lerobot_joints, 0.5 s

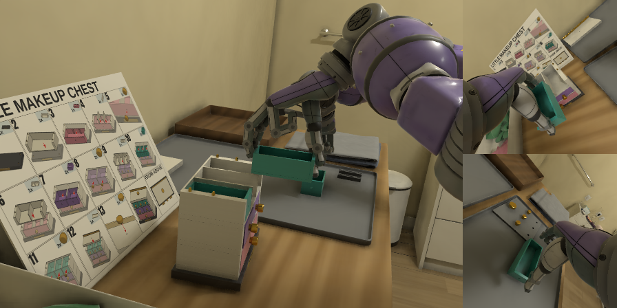R joints 128 30 -110 76 78 -106 129, 567 -257 66, -18 1 -98, 2 -100 -1, 96, tips 15 -12 123, 24 106 124, 6 106 126, -10 41 66. L joints 119 31 -71 99 51 -100 59, 597 112 200, -1 16 -99, -100 -7 0, 94, tips 16 9 124, 24 -101 125, 6 -100 126, -10 -43 56. Torso joints 336. Base. Camera 499 814 426, 24 -92 -32, -95 -28 9
{"right_j1.pos": 128.0, "right_j2.pos": 30.2, "right_j3.pos": -110.4, "right_j4.pos": 76.2, "right_j5.pos": 78.4, "right_j6.pos": -105.7, "right_j7.pos": 129.3, "right_grip.pos": 100, "right_thumb_x.pos": 15.2, "right_thumb_y.pos": -12.2, "right_thumb_z.pos": 122.6, "right_index_x.pos": 23.8, "right_index_y.pos": 106.4, "right_index_z.pos": 123.7, "right_middle_x.pos": 6.5, "right_middle_y.pos": 106.2, "right_middle_z.pos": 125.7, "right_ring_x.pos": -10.1, "right_ring_y.pos": 40.6, "right_ring_z.pos": 65.6, "left_j1.pos": 118.9, "left_j2.pos": 31.3, "left_j3.pos": -71.1, "left_j4.pos": 99.5, "left_j5.pos": 51.4, "left_j6.pos": -99.6, "left_j7.pos": 59.1, "left_grip.pos": 98, "left_thumb_x.pos": 15.7, "left_thumb_y.pos": 8.9, "left_thumb_z.pos": 124.1, "left_index_x.pos": 23.7, "left_index_y.pos": -100.5, "left_index_z.pos": 125.5, "left_middle_x.pos": 5.8, "left_middle_y.pos": -100.3, "left_middle_z.pos": 126.1, "left_ring_x.pos": -9.9, "left_ring_y.pos": -42.8, "left_ring_z.pos": 55.7, "t1.pos": 335.5, "forward.pos": 0.0, "left.pos": 0.0, "turn_left.pos": 0.0}

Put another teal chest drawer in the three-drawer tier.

{"right_j1.pos": 128.1, "right_j2.pos": 30.3, "right_j3.pos": -110.4, "right_j4.pos": 76.3, "right_j5.pos": 78.4, "right_j6.pos": -105.8, "right_j7.pos": 129.3, "right_grip.pos": 100, "right_thumb_x.pos": 15.1, "right_thumb_y.pos": -12.2, "right_thumb_z.pos": 122.6, "right_index_x.pos": 23.8, "right_index_y.pos": 106.8, "right_index_z.pos": 124.7, "right_middle_x.pos": 6.4, "right_middle_y.pos": 105.6, "right_middle_z.pos": 125.6, "right_ring_x.pos": -10.2, "right_ring_y.pos": 41.1, "right_ring_z.pos": 65.3, "left_j1.pos": 118.9, "left_j2.pos": 29.2, "left_j3.pos": -71.1, "left_j4.pos": 88.2, "left_j5.pos": 49.7, "left_j6.pos": -94.0, "left_j7.pos": 52.3, "left_grip.pos": 83, "left_thumb_x.pos": 16.4, "left_thumb_y.pos": -11.3, "left_thumb_z.pos": 127.6, "left_index_x.pos": 23.1, "left_index_y.pos": -88.6, "left_index_z.pos": 128.3, "left_middle_x.pos": 5.5, "left_middle_y.pos": -91.3, "left_middle_z.pos": 126.8, "left_ring_x.pos": -9.9, "left_ring_y.pos": -41.9, "left_ring_z.pos": 56.2, "t1.pos": 335.3, "forward.pos": 0.2, "left.pos": 0.0, "turn_left.pos": 0.0}
